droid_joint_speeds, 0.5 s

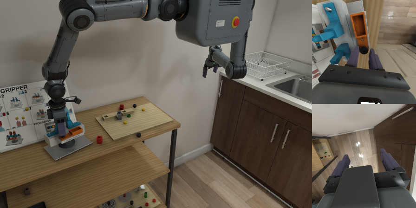R joints -14 -4 24 113 19 -80 -43, 350 -446 164, 24 -21 -95, -3 -98 21, 94. L joints 7 92 -67 83 -31 7 167, 192 668 136, 0 0 -100, -99 16 0, 32. Torso joints 776. Base. Camera -788 855 775, 72 -52 -47, -57 -82 4

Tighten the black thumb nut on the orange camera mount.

[0.00, 0.00, 0.00, 0.00, 0.00, 0.00, 0.00, 0.00, 0.00, -0.04, 0.00, -0.04, 0.00, -0.01, 0.00, 0.66, 0.000, 0.000, 0.000, 0.000]
